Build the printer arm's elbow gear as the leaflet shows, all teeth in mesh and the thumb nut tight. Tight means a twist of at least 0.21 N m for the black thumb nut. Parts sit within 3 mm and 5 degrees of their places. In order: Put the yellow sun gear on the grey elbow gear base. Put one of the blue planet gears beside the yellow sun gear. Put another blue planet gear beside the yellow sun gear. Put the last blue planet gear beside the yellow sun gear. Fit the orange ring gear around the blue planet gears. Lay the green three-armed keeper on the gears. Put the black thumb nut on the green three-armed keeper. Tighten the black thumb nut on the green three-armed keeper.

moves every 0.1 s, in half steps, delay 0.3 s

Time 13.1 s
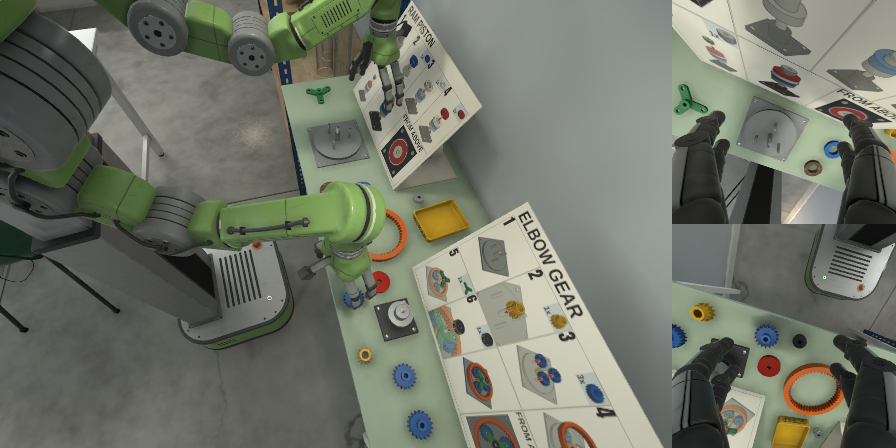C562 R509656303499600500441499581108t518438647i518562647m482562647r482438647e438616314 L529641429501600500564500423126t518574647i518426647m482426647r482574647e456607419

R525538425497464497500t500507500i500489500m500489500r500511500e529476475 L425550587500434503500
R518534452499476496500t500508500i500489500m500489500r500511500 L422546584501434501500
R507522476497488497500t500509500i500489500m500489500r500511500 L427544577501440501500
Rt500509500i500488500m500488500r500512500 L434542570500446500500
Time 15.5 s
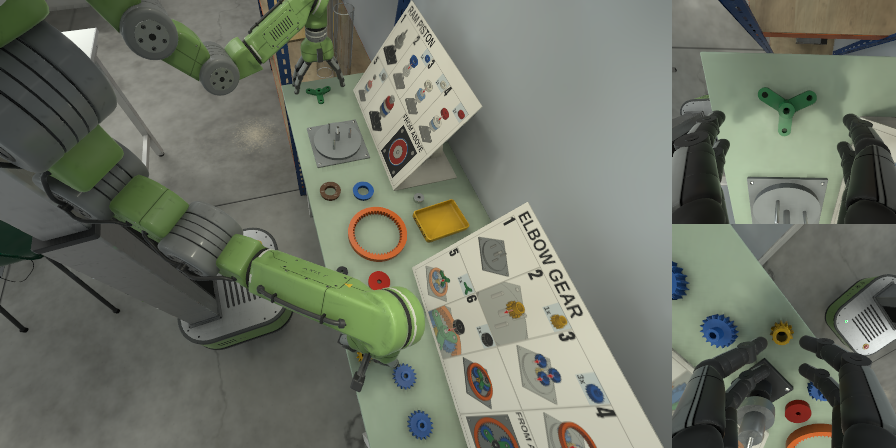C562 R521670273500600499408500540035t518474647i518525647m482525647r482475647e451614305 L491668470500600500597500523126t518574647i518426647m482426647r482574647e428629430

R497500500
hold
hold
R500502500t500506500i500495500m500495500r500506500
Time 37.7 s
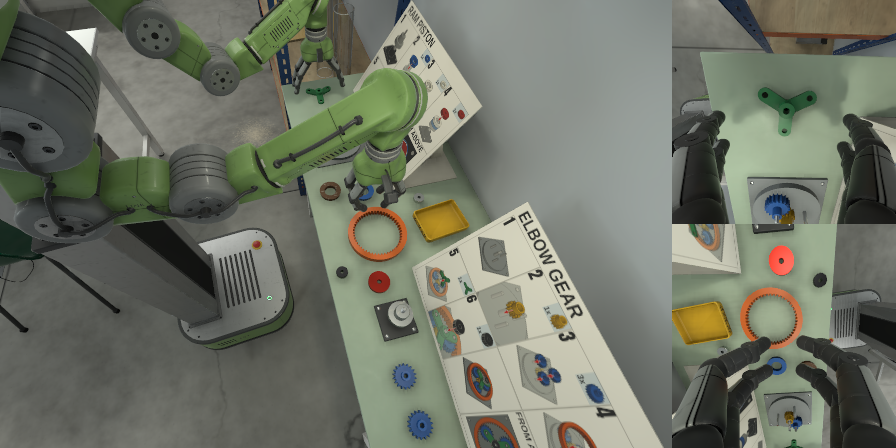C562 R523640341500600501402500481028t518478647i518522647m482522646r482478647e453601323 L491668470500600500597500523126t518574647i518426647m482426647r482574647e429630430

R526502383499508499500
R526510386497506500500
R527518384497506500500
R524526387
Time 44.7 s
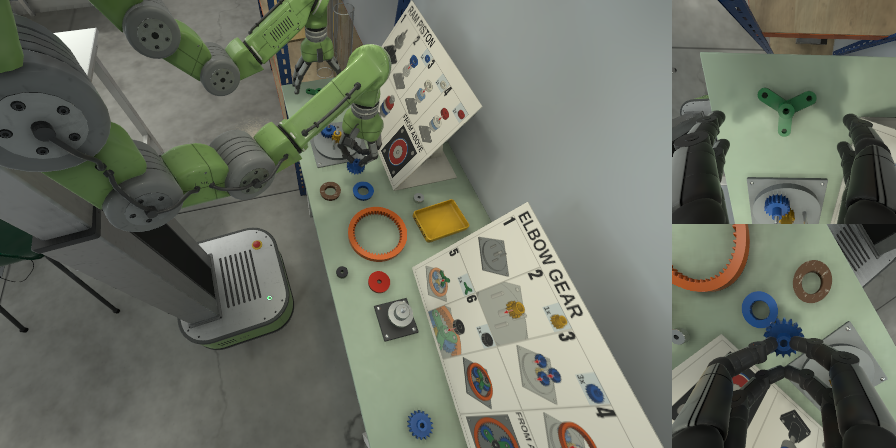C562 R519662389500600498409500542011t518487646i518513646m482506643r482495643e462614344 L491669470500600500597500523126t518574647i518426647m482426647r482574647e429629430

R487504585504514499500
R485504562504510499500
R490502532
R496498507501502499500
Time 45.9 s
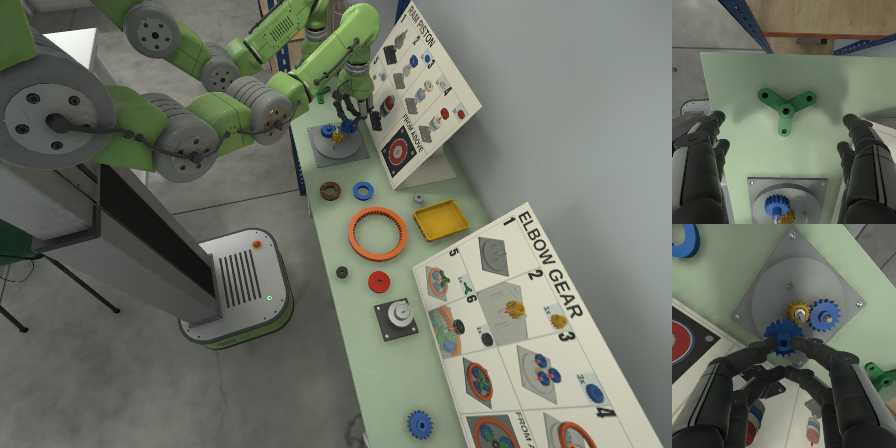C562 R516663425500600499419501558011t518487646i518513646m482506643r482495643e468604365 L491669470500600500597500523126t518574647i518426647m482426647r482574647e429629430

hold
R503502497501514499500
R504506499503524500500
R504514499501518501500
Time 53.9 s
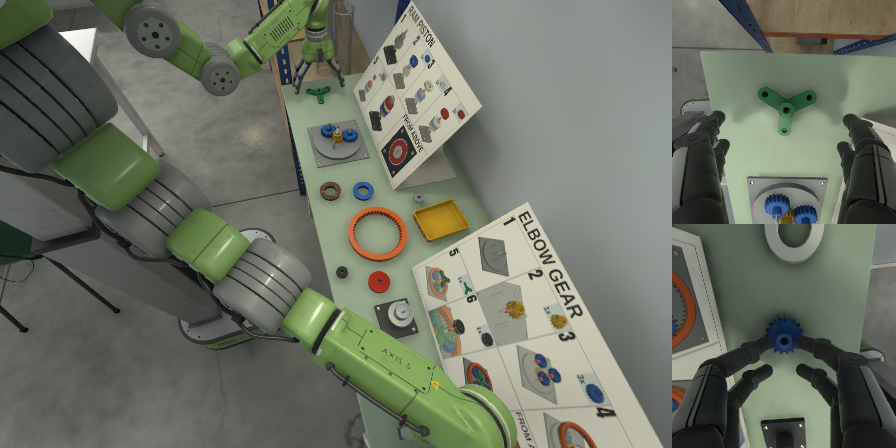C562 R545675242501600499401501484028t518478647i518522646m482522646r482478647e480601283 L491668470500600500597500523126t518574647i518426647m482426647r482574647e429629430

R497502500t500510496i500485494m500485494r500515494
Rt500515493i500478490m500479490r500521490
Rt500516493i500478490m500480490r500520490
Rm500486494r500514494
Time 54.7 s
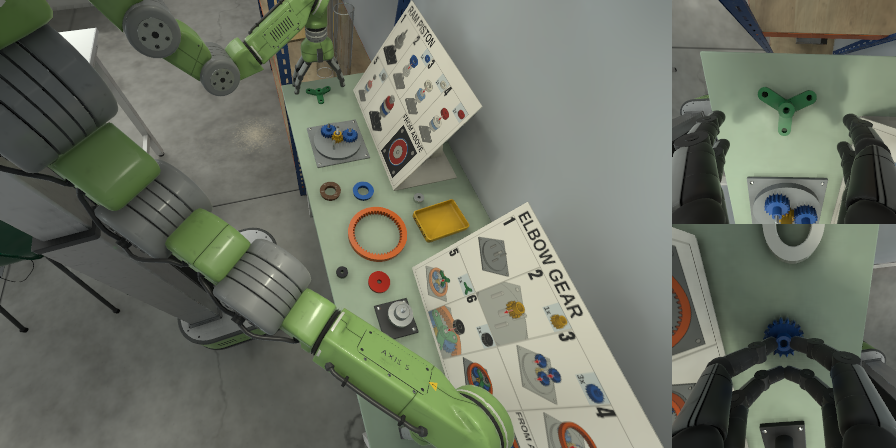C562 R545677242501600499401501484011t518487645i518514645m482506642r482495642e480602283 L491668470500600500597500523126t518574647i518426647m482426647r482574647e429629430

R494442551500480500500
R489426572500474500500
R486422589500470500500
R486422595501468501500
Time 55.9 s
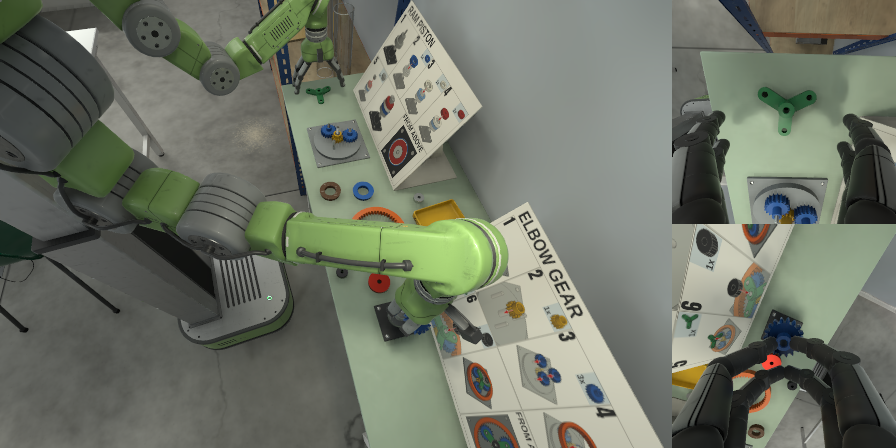C562 R539643287502600499424500434011t518487646i518513645m482506643r482495643e465596306 L491668470499600500597500523126t518574647i518426647m482426647r482574647e428629430

R469500614501462501500e478518535 Le500492500
R467508616501460501500
R466510617501458501500
R467512616501460501500
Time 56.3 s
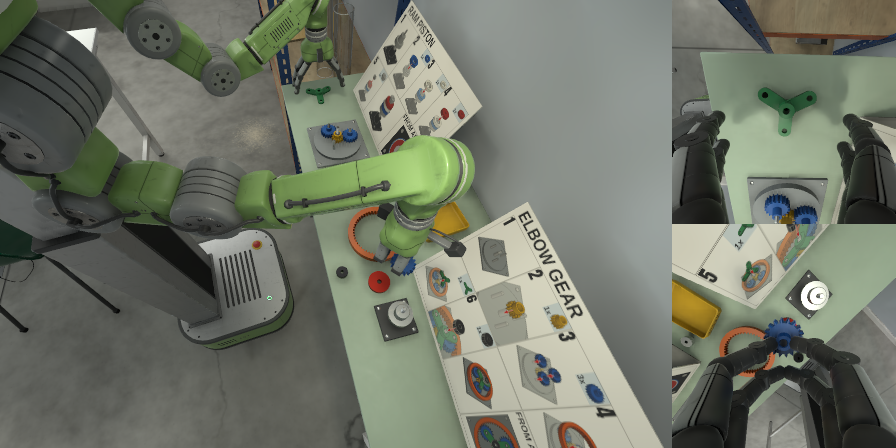C562 R533640312502600499447500415011t518487646i518513645m482506643r482495643e459599314 L491669470500600500597500523126t518574647i518426647m482426647r482574647e429630430

R472512614501460501500
R467516613503460500500
R462522610503460500500
R457524608503458500500
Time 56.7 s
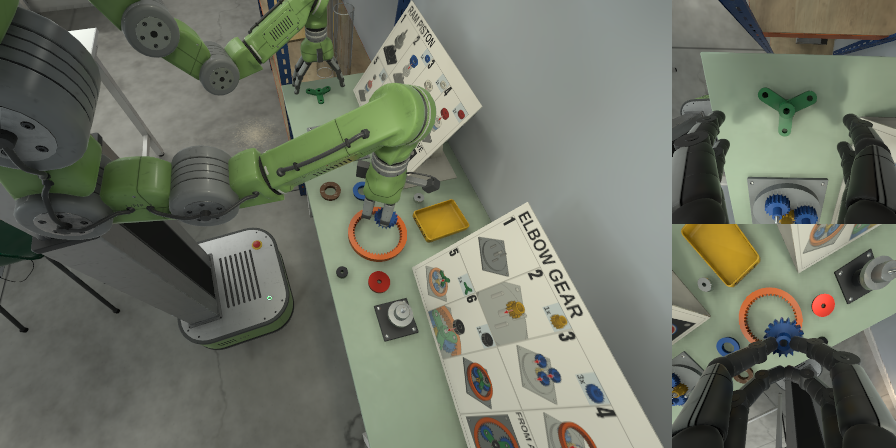C562 R527642338501600499475499403011t518487646i518513645m482506643r482495643e454601321 L491669470500600500597500523126t518574647i518426647m482426647r482574647e428629430

R457526608501458501500
R456528610503460500500
R453532610503460500500
R453532610503458500500
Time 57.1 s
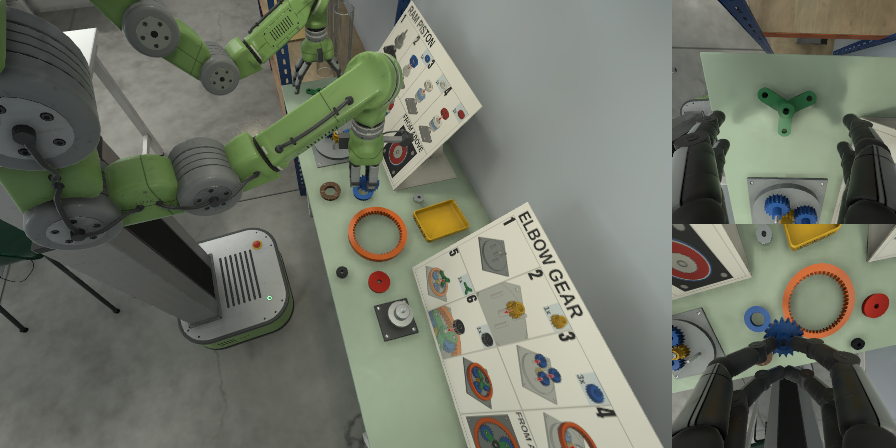C562 R519647362501600499506499400011t518487646i518513645m482506643r482495643e452603328 L491668470500600500597500523126t518574647i518426647m482426647r482574647e428629430

R457532608503458500500
R458530600503462500500
R458528589503464500500
R464522572503470500500
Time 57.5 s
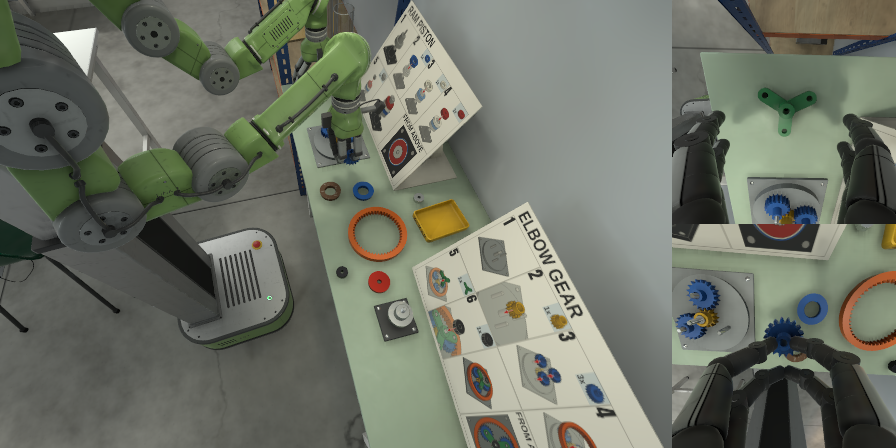C562 R509655387500600499537499407011t518487646i518513645m482506643r482495643e452606336 L491669470500600500597500523126t518574647i518426647m482426647r482574647e428629430

R474514556504478499500
R487506530504488499500
R496500507
hold
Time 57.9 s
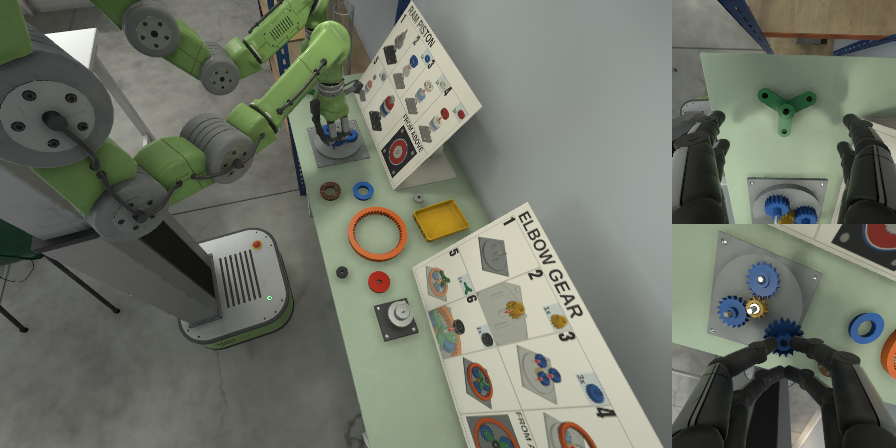C562 R502661405500600499558500419011t518487646i518513645m482506643r482495643e452607346 L491669470500600500597500523126t518574647i518426647m482426647r482574647e428629430

hold
hold
R499498499
R500498497
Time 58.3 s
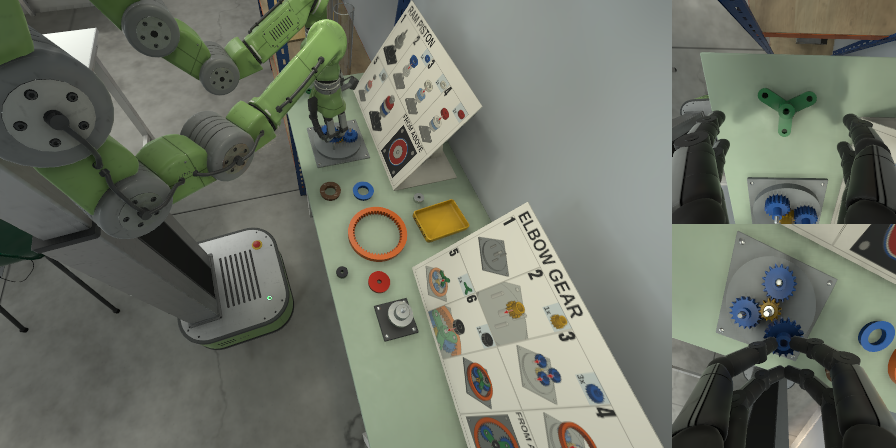C562 R501661408500600501561500421011t518487646i518513645m482506643r482495643e452607347 L491669470500600500597500523126t518574647i518426647m482426647r482574647e428629430

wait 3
R499506493500498500500t500516492i500479491r500514493
R500512492500496500500
R499514493500496500500
R499514496
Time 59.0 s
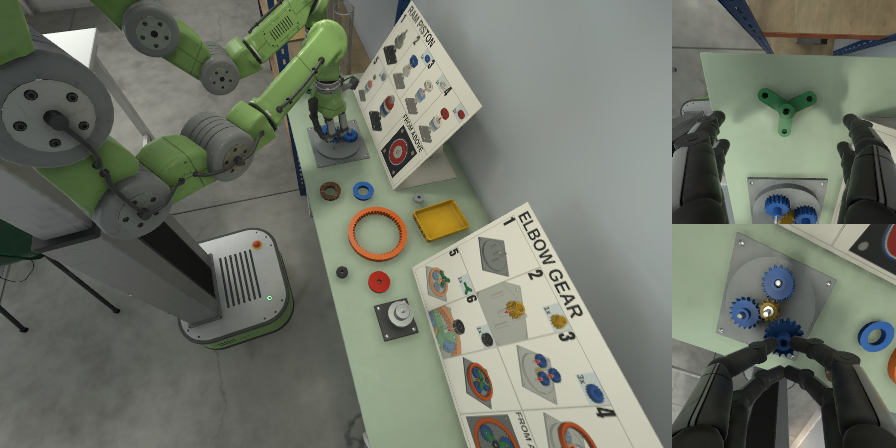C562 R501661408501600501561501421011t518487646i518513645m482506643r482495643e452608347 L491669470500600500597500523126t518574647i518426647m482426647r482574647e428629430

R497520497
R499526499
R499524499
R499520496
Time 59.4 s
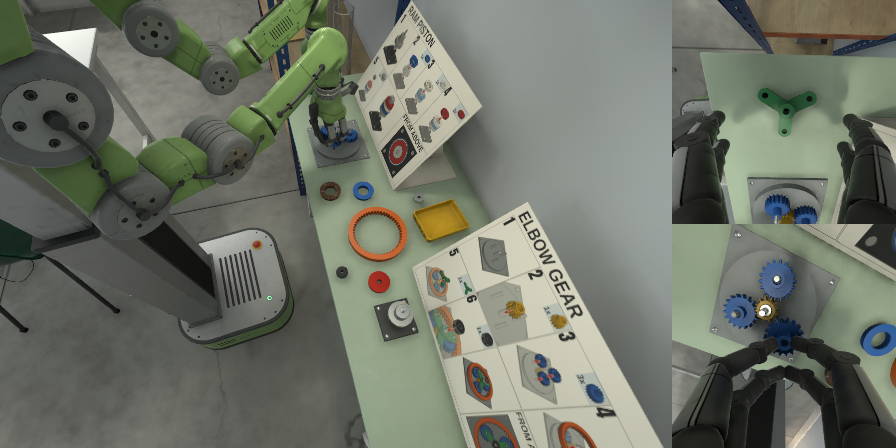C562 R501665407500600501563501422011t518487645i518514646m482506643r482495643e452609346 L491669470500600500597500523126t518574647i518426647m482426647r482574647e428629430

R499520496
R496522496
R496514496
hold
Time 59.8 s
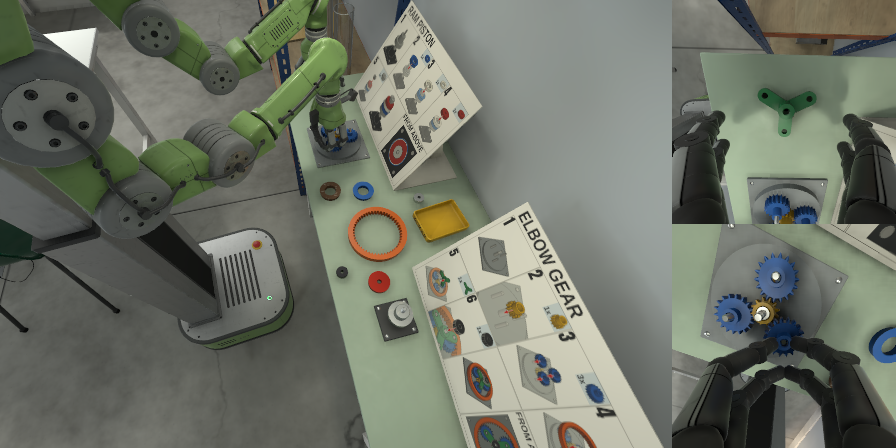C562 R501670407500600501563500422011t518487645i518514646m482506643r482495643e452611346 L491669470500600500597500523126t518574647i518426647m482426647r482574647e428629430

R499502496
hold
Rt500511495i500483493m500490495r500510495
Rt500504498i500494498m500496498r500504498
R499500496t500499500i500501500m500501500r500499500
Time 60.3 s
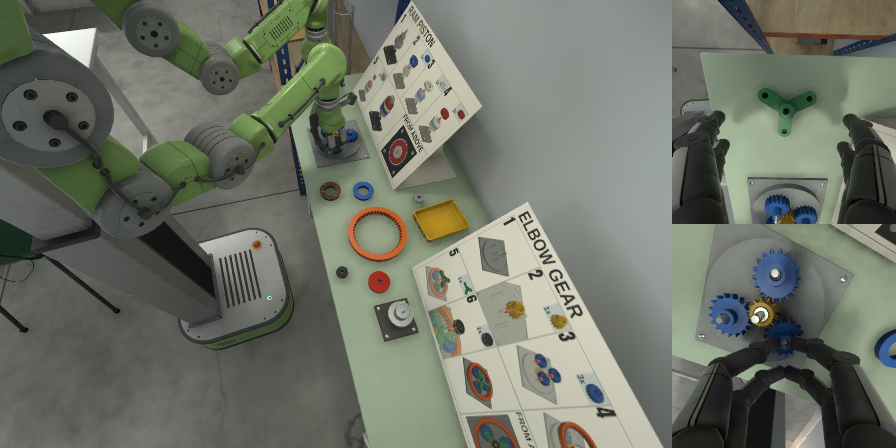C562 R501673407501600501563500422011t518487645i518514646m482506643r482495643e451612346 L491669470500600500597500523126t518574647i518426647m482426647r482574647e428629430

Rt500499500m500501500r500499500
R497498497t500499500i500502500m500502500r500498500
Rt500498500i500503500m500502500r500498500
Rt500495500i500505500m500507501r500493501
R499492499t500494500i500506500m500509502r500490502
R500484497t500496501i500504501m500509503r500490503
R501470496i500501501m500507502r500493502
R504458487500504500500m500505501r500496501
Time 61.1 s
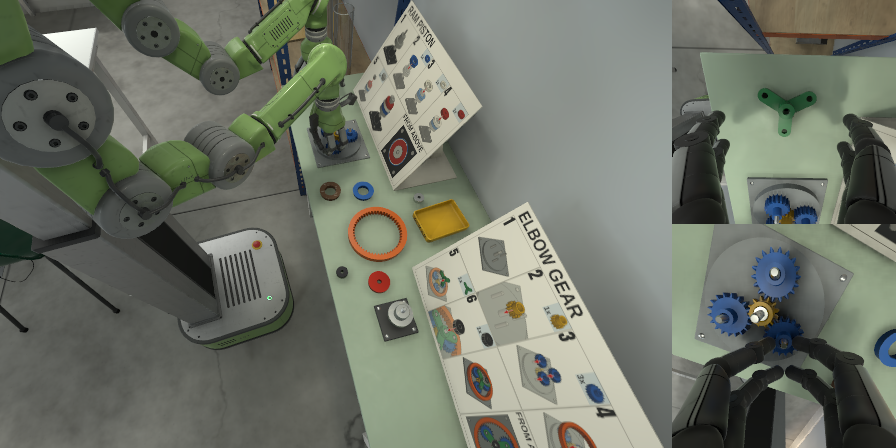C562 R500673407500600501563500422019t518483646i518517646m482510643r482491643e451612346 L491669470500600500597500523126t518574647i518426647m482426647r482574647e428629430

R518458455500520500500
R534470423500536500500r500498501
R547490399499544501500
R554504389499548501500
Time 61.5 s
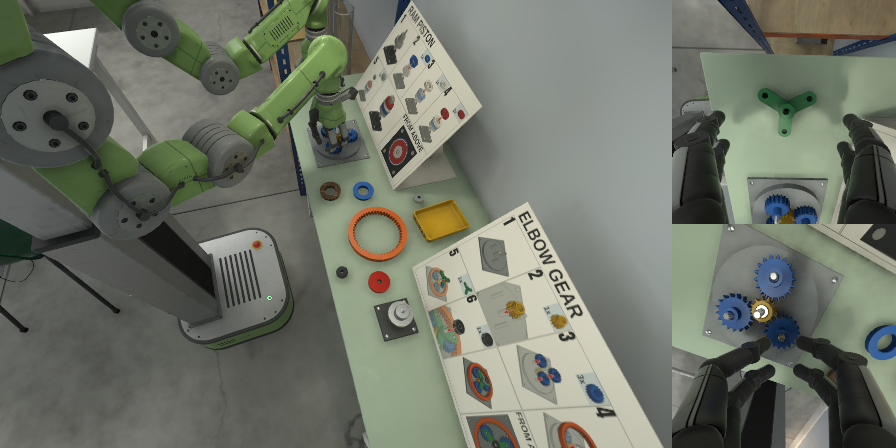C562 R501667406500600501562500421026t518479647i518521647m482519646r482481646e451610346 L491669470500600500597500523126t518574647i518426647m482426647r482574647e428629430

R554514386497550500500
R553520388499550499500
R552522390499550499500
R552522393497550500500
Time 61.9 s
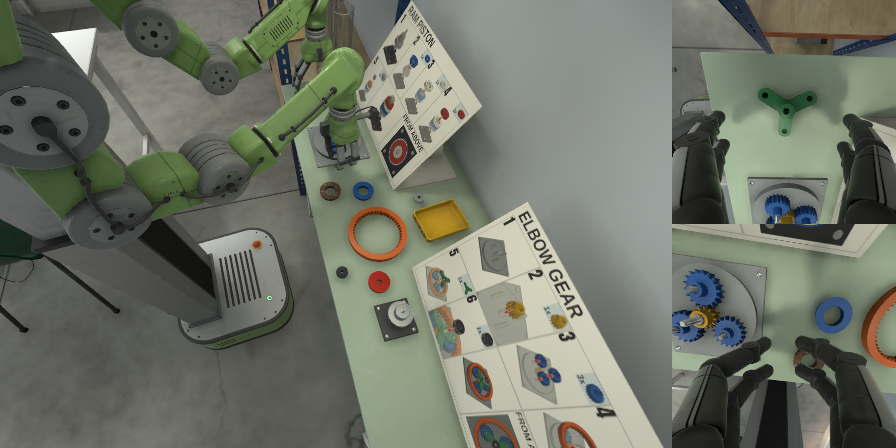C562 R510664386500600501535501406026t518479647i518521647m482521646r482479647e451611336 L491668470500600500597500523126t518574647i518426647m482426647r482574647e428629430

R551520389497550500500
R550516388499550499500
R542512406499542499500
R532508433499530499500
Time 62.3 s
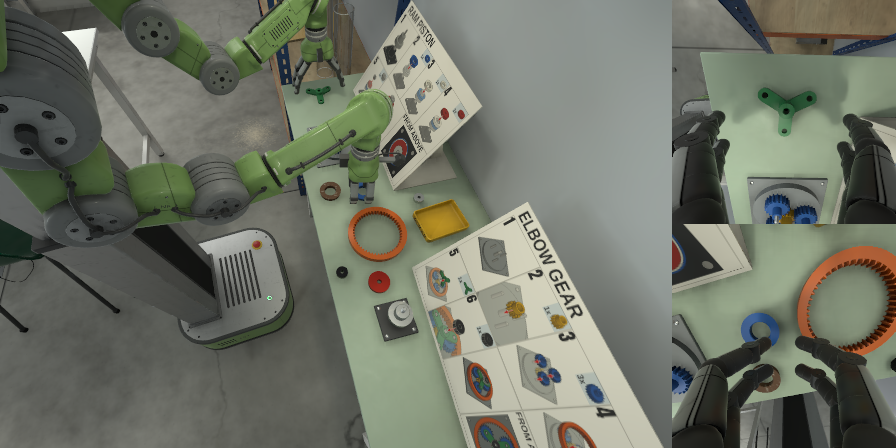C562 R522668362500600501497501400026t518479647i518521647m482521646r482479647e453614328 L491668470500600500597500523126t518574647i518426647m482426647r482574647e428629430

R517504463499516499500
hold
hold
hold
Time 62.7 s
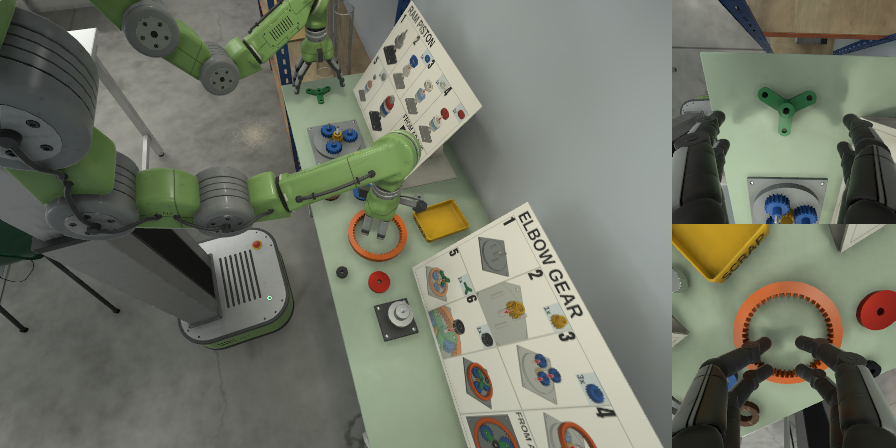C562 R531671341500600501467501406026t518479647i518521647m482521646r482479647e456615323 L491668470500600500597500523126t518574647i518426647m482426647r482574647e428629430

hold
hold
Rt500496501i500505501m500505502r500496501
Rt500475503i500525503m500525504r500475503
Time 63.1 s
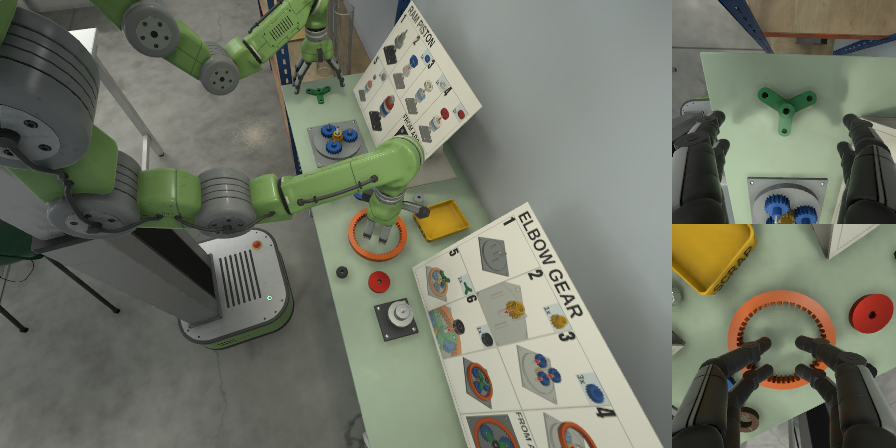C562 R532671340501600500465500406026t518479647i518521647m482521646r482479647e457616323 L491669470500600500597500523126t518574647i518426647m482426647r482574647e428629430

Rt500447498i500554498m500555498r500446497
Rt500434484i500570484m500566486r500432485
Rt500447478i500558479m500558478r500442478
Rt500470481i500534481
Rt500488491
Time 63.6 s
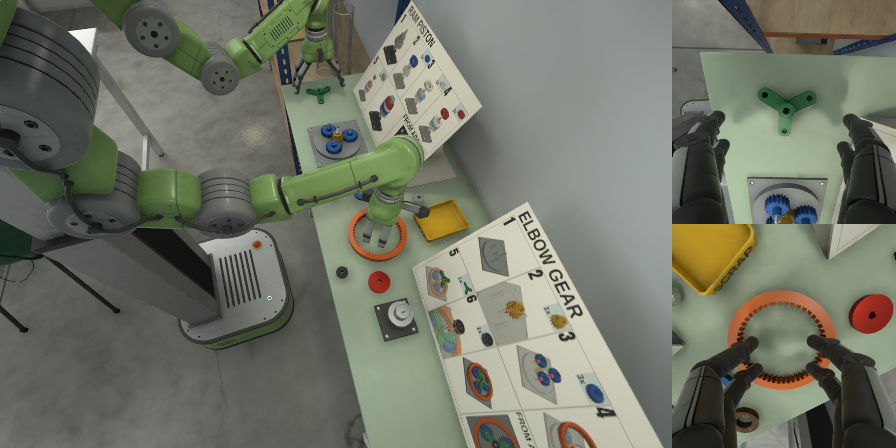C562 R532671340501600500465500406054t518464650i518534649m482534650r482466650e456616323 L491668470500600500597500523126t518574647i518426647m482426647r482574647e428629430

hold
hold
hold
R499522501t500502502i500497502m500497502r500503502
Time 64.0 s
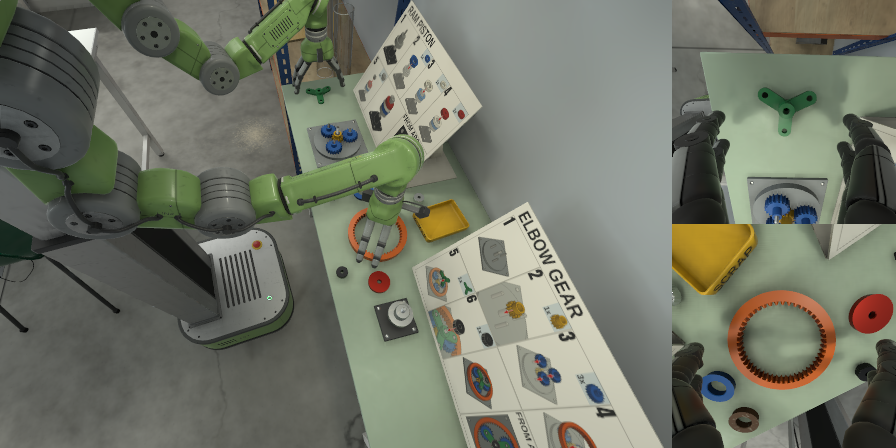C562 R532671340501600500465500406126t518407634i518601630m482601630r482399630e456616323 L491668470500600500597500523126t518574647i518426647m482426647r482574647e428629430

R497544506t500508507i500490506m500491506r500510506
R497544506t500502502i500499501m500499501r500501501
R500532503t500506503i500491505m500492505r500508505
R500516500t500505503i500498501m500499500r500502501
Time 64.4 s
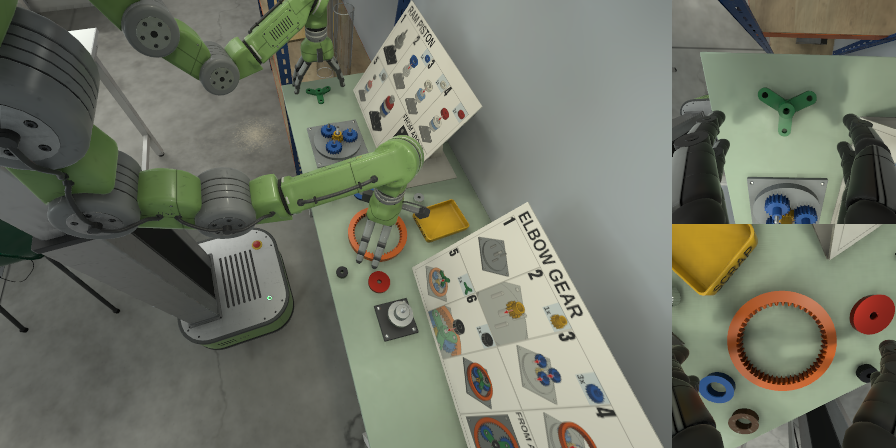C562 R532672340501600500465500406126t518399627i518602629m482602629r482398629e457616323 L491668470500600500597500523126t518574647i518426647m482426647r482574647e428629430

R499504499t500506505i500495502m500496501r500505502
Rt500503503i500497502m500497501r500504502
R497498500t500502502i500497502m500495503
Rt500504503i500491505m500492505r500508505
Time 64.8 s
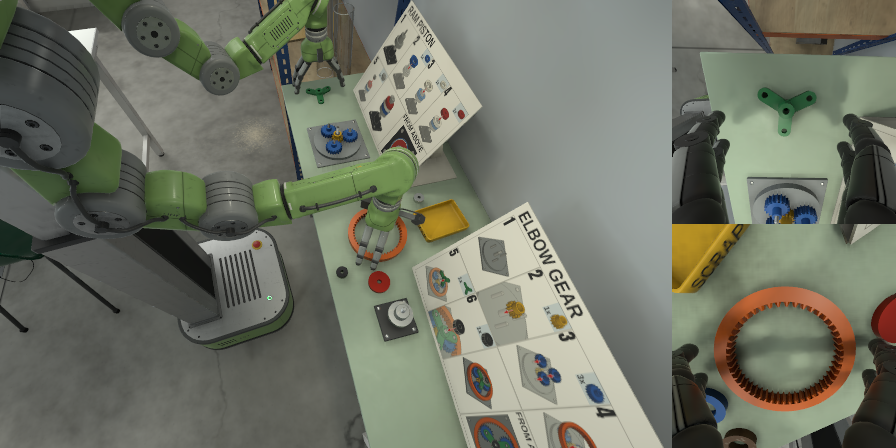C562 R532681341501600500465500406126t518407633i518593635m482594634r482406634e457619323 L491669470500600500597500523126t518574647i518426647m482426647r482574647e428629430

Rt500501501i500499501m500498502r500501501
Rt500505504i500495504m500495504r500505504
R497500497t500510506i500492506m500491506r500509506
Rt500512508i500489508m500488508r500512508
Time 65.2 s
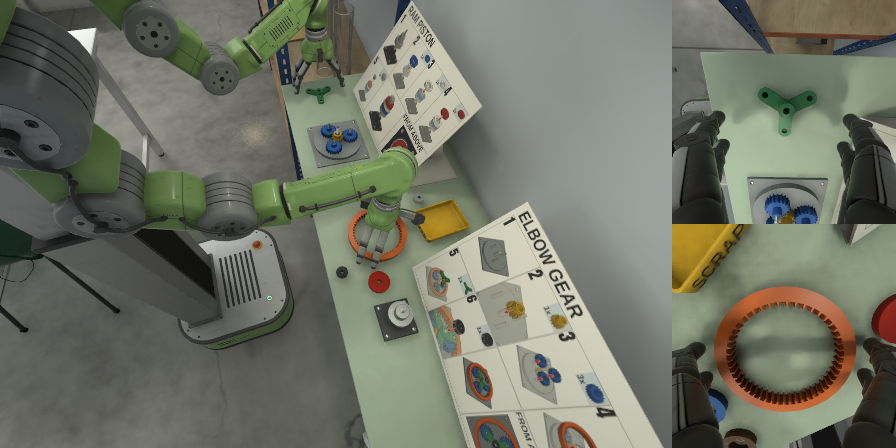C562 R532681341501600500465500406126t518410636i518590636m482591635r482410636e456619323 L491668470500600500597500523126t518574647i518426647m482426647r482574647e428629430

R496498499t500511506i500488507m500488507r500512507
Rt500501501i500499501m500501500r500504502
R496500499t500507502i500483506m500485505r500514505
Rt500516504i500470508m500471507r500527507
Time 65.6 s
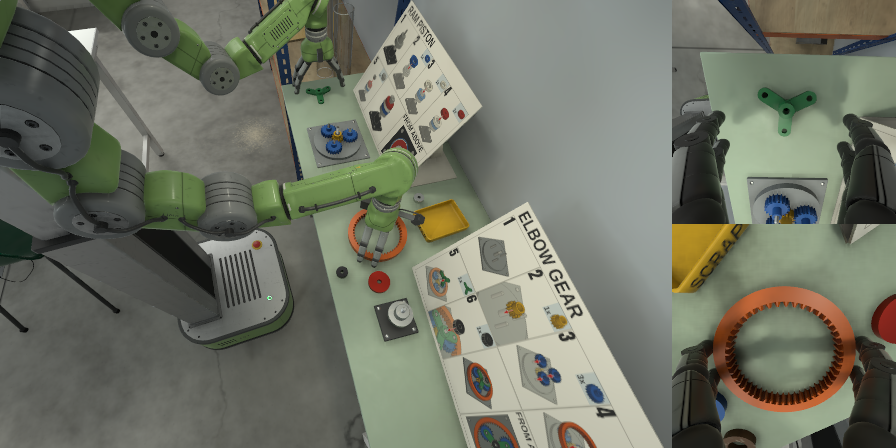C562 R532681341501600500465500406126t518420643i518582642m482582642r482419642e456619323 L491668470500600500597500523126t518574647i518426647m482426647r482574647e428629430

Rt500524506i500457508m500459508r500539508
Rt500524506i500459508m500462508r500540508
hold
R499498499r500538507
R499496499i500462507
R499482499
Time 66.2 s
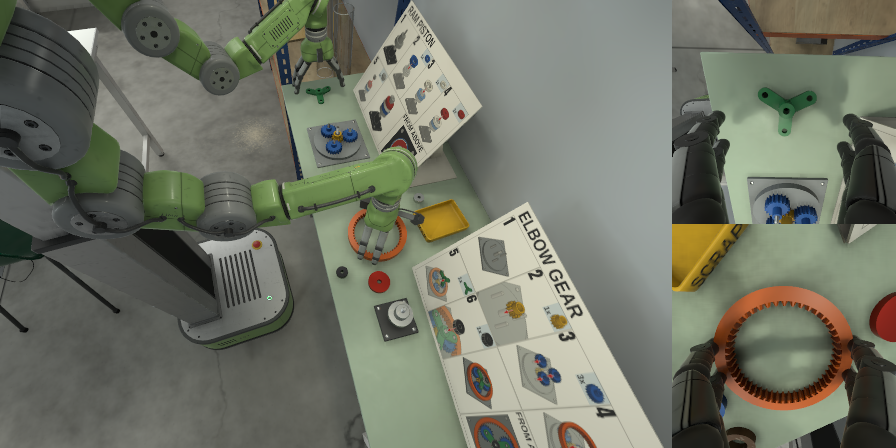C562 R532680341501600500465500406126t519425645i518575646m482574645r482425645e456619323 L491668470500600500597500523126t518574647i518426647m482426647r482574647e428629430

R497456500
R491442517
R482444548
R475456575
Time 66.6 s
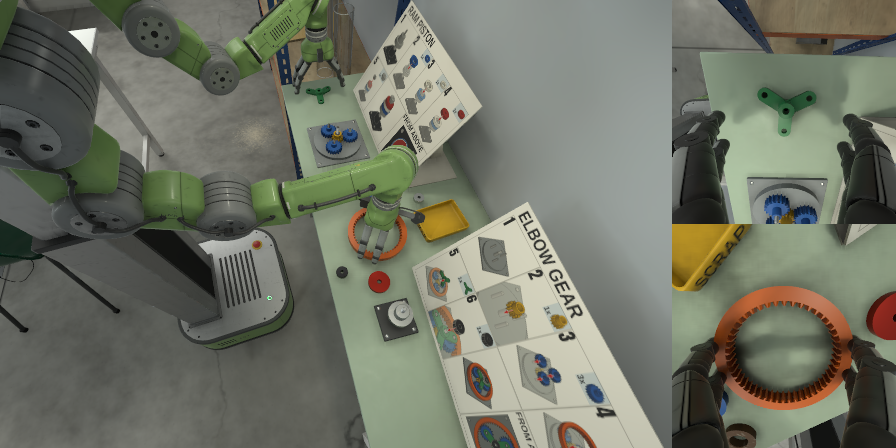C562 R531678341501600500465500406126t520424645i518575645m482575645r482425645e456618323 L492669470500600500597500523126t518574647i518426647m482426647r482574647e428629430

R470470590
R466480600
R462486607t498525506i501462507m501464507r501540507
R460490606
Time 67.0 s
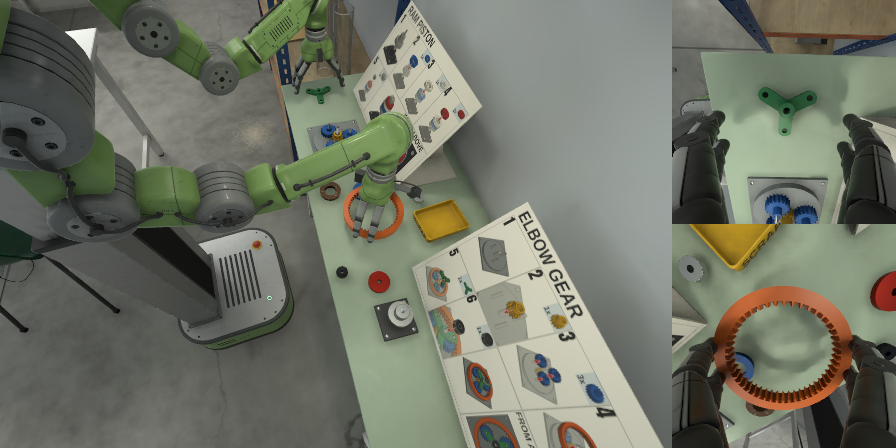C562 R527667353501600500465500406126t520423644i518576645m482576645r482423645e455615326 L491668470500600500597500523126t518574647i518426647m482426647r482574647e428629430

R462492601
R462492601t497526507i501460508m501463508r501540508
R463488600i501460508m501462508r501540508
R466486603i501459508m501462508r501540508
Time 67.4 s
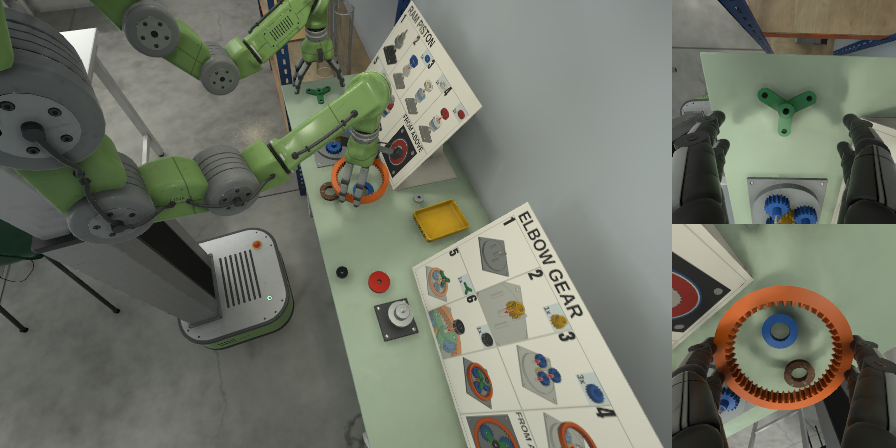C562 R520665376501600499465500406126t520422644i518578644m482577644r482423644e455614334 L491669470500600500597500523126t518574647i518426647m482426647r482574647e428629430

R467486601503498500500i501460508m501462508r501540508
R469494597i502460508m502462508r502540508
R470504587i502460508m502462508r502540508
R475518566i502460508m502463508r502540508
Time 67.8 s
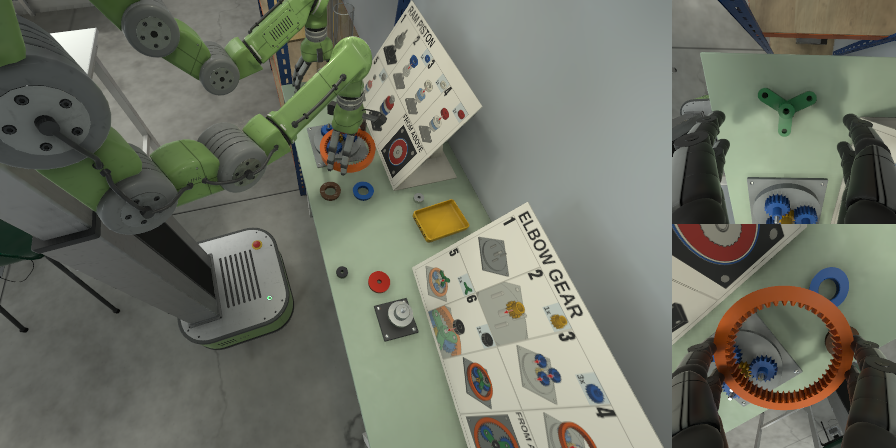C562 R513663396501600499465499407126t520422644i518578644m482578644r482422644e457612345 L491668470500600500597500523126t518574647i518426647m482426647r482574647e428629430

R485534539i502460508m502463508r502540508
R494534517i502460508m502463508r502540508
Rt497527507i502460508m502463508r502540508
Ri502460508m502463508r502540508
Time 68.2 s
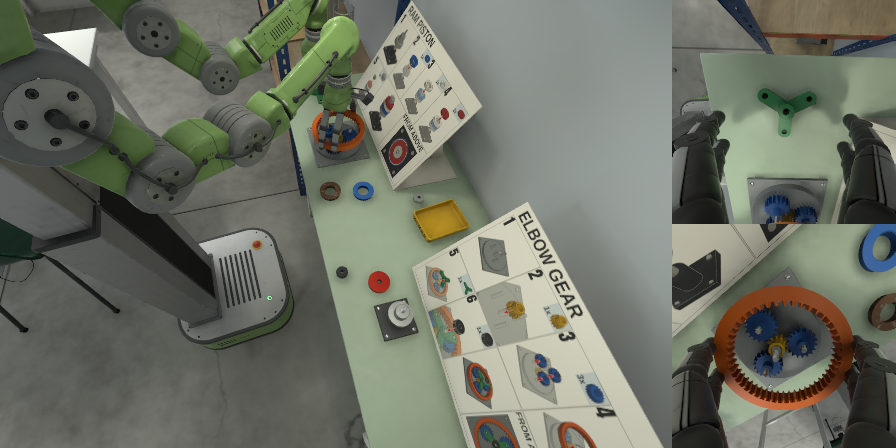C562 R506666417501600499465499406126t520422644i518578644m482578644r482422644e459609356 L491669471500600500597500523126t518574647i518426647m482426647r482574647e428629430

R499498496i502460508m502463508r502540508
Rt496527507i502459508m502463508r502540508
Ri502460508m502463508r502540508
R500500497i503460508m503463508r503540508
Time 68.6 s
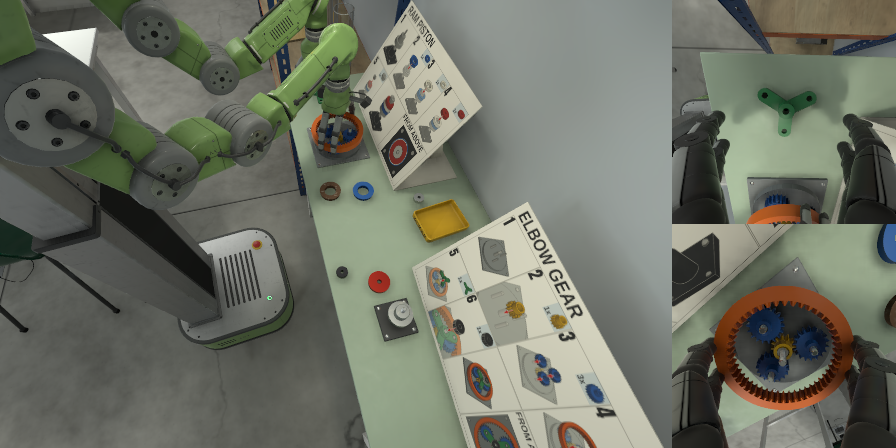C562 R506669418501600500465500406126t520422644i518578644m482578644r482422644e459610357 L491669470500600500597500523126t518574647i518426647m482426647r482574647e428629430

R501508499500502500500i503460508m503463508r503540508
R500514500501504501500i503460508m503463508r503540508
R500514500i503460508m503463508r503540508
R501510499500500500500i503460508m503463508r503540508
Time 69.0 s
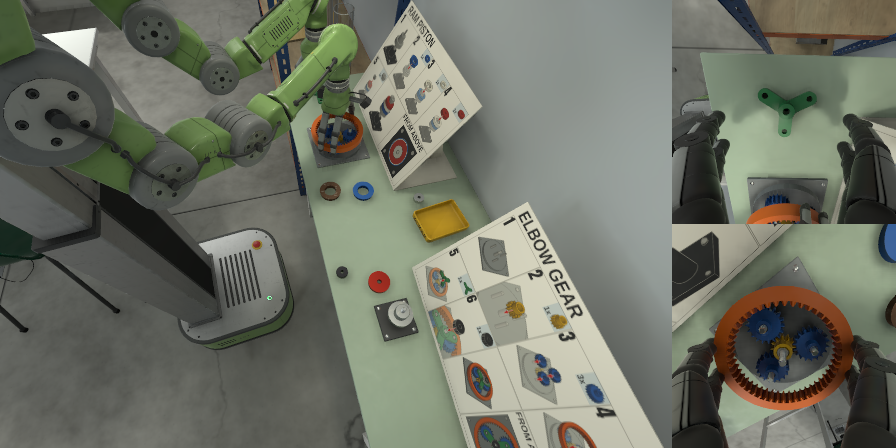C562 R506670418501600500465500406126t519422644i518578644m482578644r482422644e459610357 L491669470500600500597500523126t518574647i518426647m482426647r482574647e428629430

R500510497i503460508m503463508r503540508
R499510499i503460508m503463508r503540508
R499514499i503460508m503463508r503540508
R499516499i503460508m503463508r503540508
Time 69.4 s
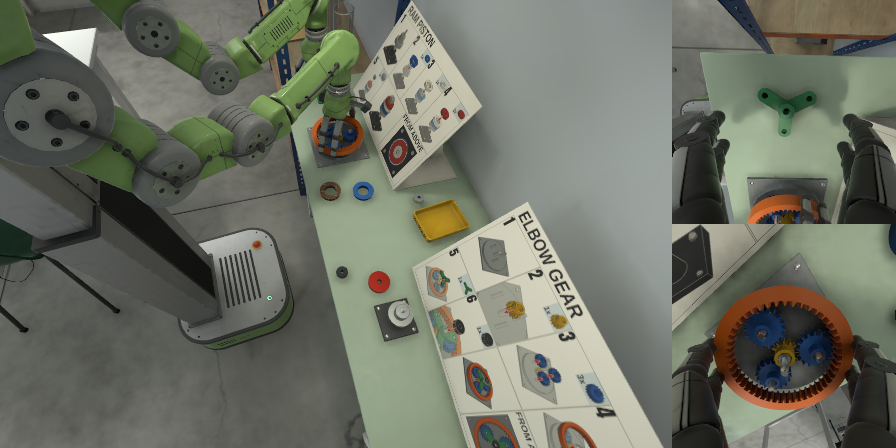C562 R506673419500600500464500407126t519422644i518578644m482578644r482422644e459611358 L491669470500600500597500523126t518574647i518426647m482426647r482574647e428629430

R499512499i503460508m503463508r503540508
Ri503459508m503463508r503540508
Rt500527506i500454506m500456507r500542506
hold
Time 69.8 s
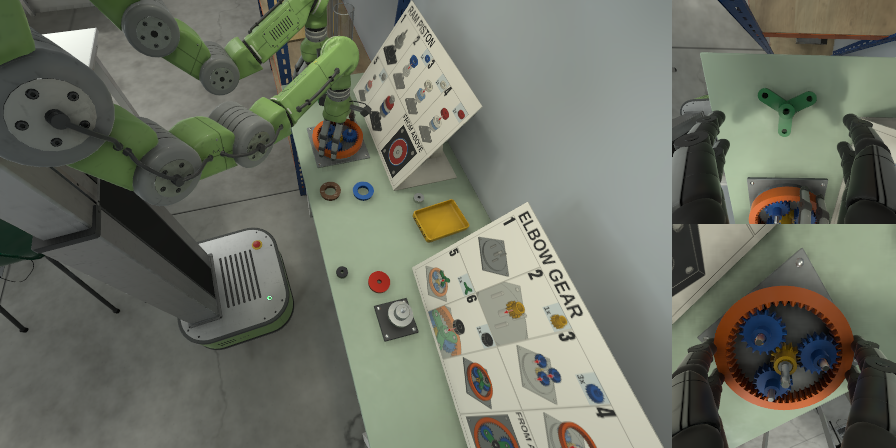C562 R506676419500600500464500407126t519425645i518576645m482575645r482426645e459612358 L491669470500600500597500523126t518574647i518426647m482426647r482574647e428629430

hold
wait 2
Re501516499
Re501528499 Le504504501
Re501528499 Le501498501
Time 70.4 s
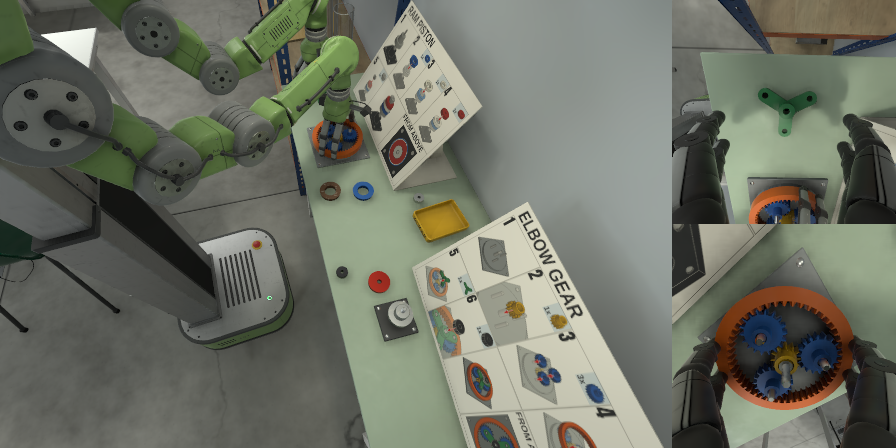C562 R506676419500600500464500407126t520426646i518575645m482575645r482426646e460611358 L491669470500600500597500523126t518574647i518426647m482426647r482574647e428629430

Re501522499 Le501494501
hold
hold
hold
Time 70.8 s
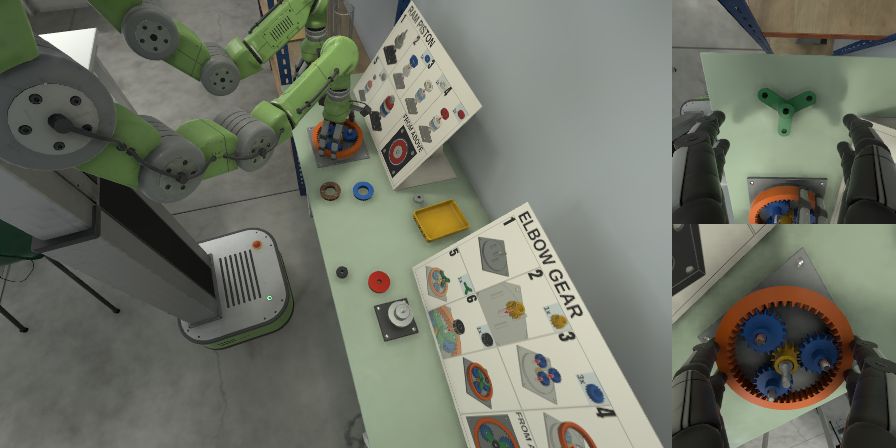C562 R506676419500600500464500407126t520425646i518576645m482576645r482426646e460615358 L491668470500600500597500523126t518574647i518426647m482426647r482574647e429629430

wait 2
Rt499515505i500477507m500477507r500522506 L503498497t500494500i500506500m500506500r500494500
Rt500501500i500499500m500499500r500501500 L507496496t500489500i500511500m500511500r500489500
R500502497t500500501i500500501m500500499r500500501 L506496494t500489500i500512500m500512500r500488500
Rt500499500i500500501m500499500r500500501 Lt500491500i500511500m500511500r500489500
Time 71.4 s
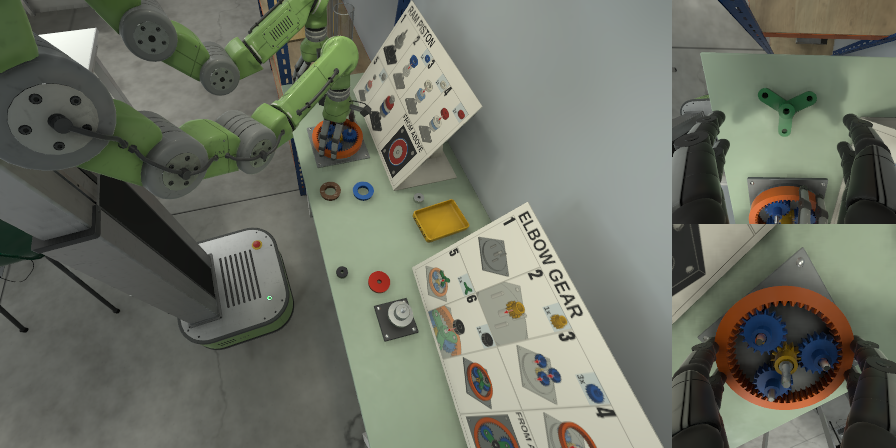C562 R506676419500600500464500407126t520424645i518577644m482577645r482425645e460617358 L491668470500600500597500523126t518574647i518426647m482426647r482574647e429629430

Ri500499501m500499500r500500501 Lt500493500i500511500m500511500r500489500
R499500496t500498499i500500501m500501500r500499500 Lt500495500i500511500m500511500r500489500
Rt499493495i500505496m500508495r500494495 Lt500495500i500511500m500511500r500489500
Rt498489492i500510493m500513491r500489492 Lt500494500i500511500m500511500r500489500
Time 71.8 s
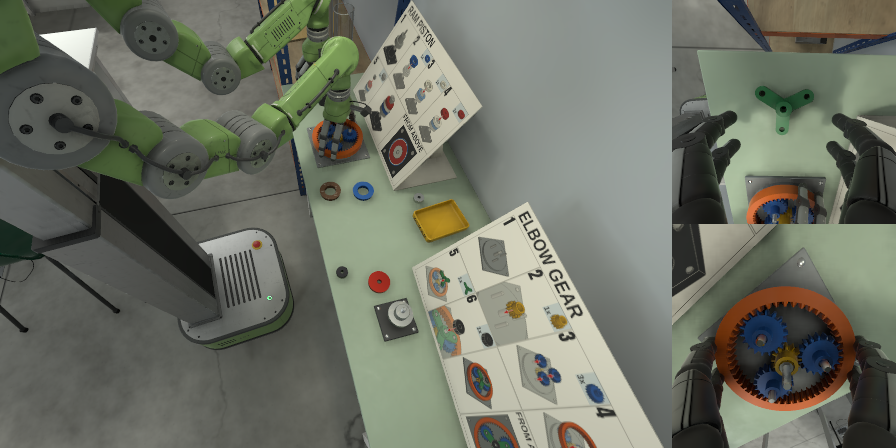C562 R507677419500600500464500407126t521422645i518581643m482580643r482421644e460617358 L492668470500600500597500523104t518560647i518441647m482441647r482559647e429629430

R499498499t498490492i500510492m500513491r500488490 Lt500492500i500511500m500511500r500489500
R497496500i500506495m500507495r500492494 Lt500491500i500511500m500511500r500489500
R497492497m500501499r500497498 Lt500491500i500512500m500512500r500488500
R500486494t500499500m500498502 Lt500491500i500512500m500512500r500488500
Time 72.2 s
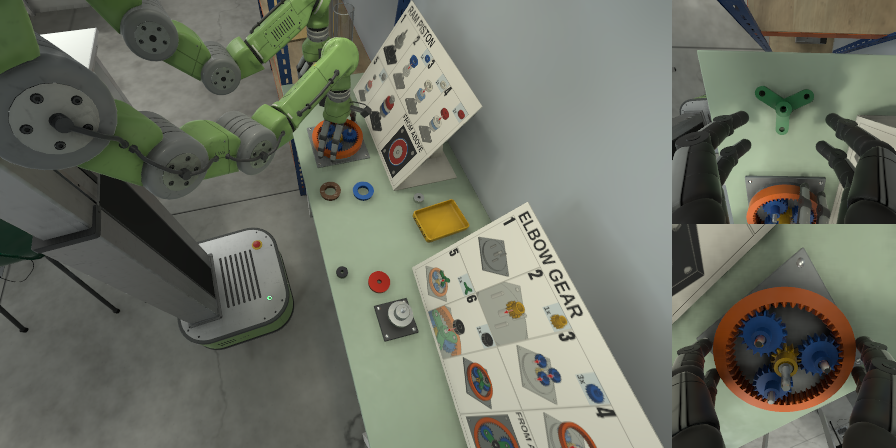C562 R507677419500600500464500407126t520415640i518585641m482586639r482417641e460617358 L492668470500600500597500523086t518554647i518452647m482452647r482548647e429629430

R506472483500504500500 Lt500492500i500512500m500512500r500488500
R513460468500510500500 Lt500490500i500506500m500506500r500494500
R521464438500520500500 Lt500488500i500505500m500505500r500495500
R530472413500528500500m500499500 Lt500488500
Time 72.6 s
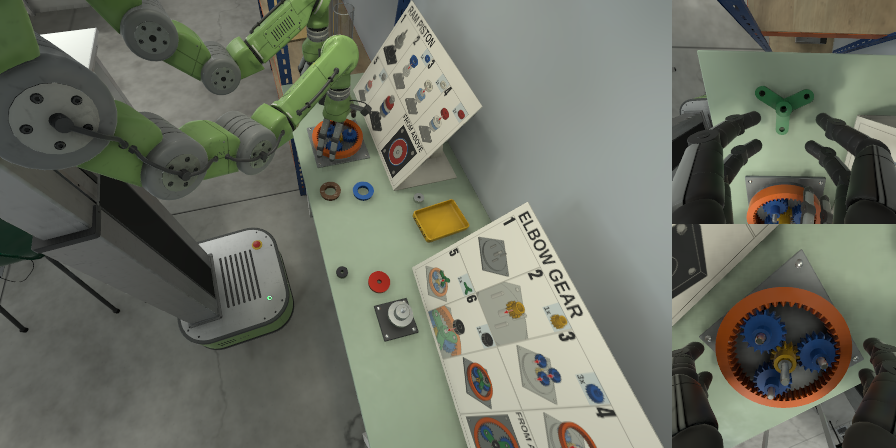C562 R507675418500600500464500407126t519409636i518590636m482592635r482409636e459617358 L492668470500600500597500523058t518542647i518468647m482468647r482532647e429629430

R531484397499534501500 Lt500493498i500513497m500513497r500487497
R530494387499536501500 Lt500498500i500501500m500501500r500499500
R527504382499536501500 Lt500499500
R524510379497538500500
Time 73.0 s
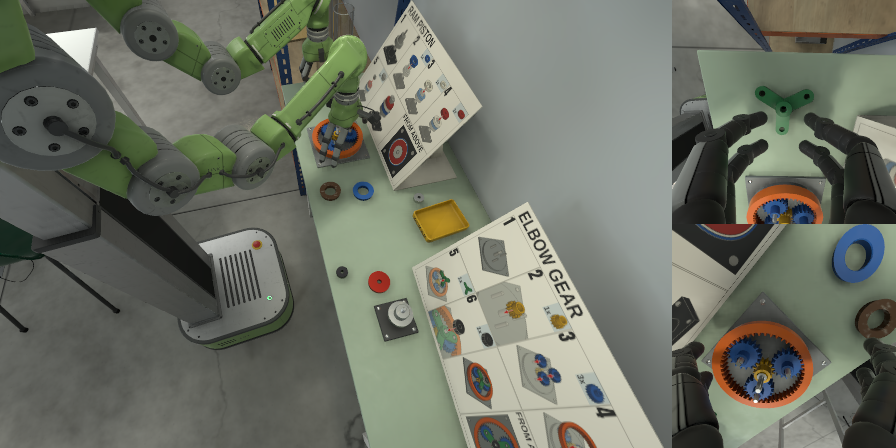C562 R511668407501600501451501413126t519409636i518591636m482591636r482409636e459619351 L492668470500600500597500523040t518529647i518474647m482474647r482526647e429629430

R516512379497538500500
R507510378499538501500 Lt500499500i500499500m500499500r500501500
R499506378499540501500
R495504380497540500500
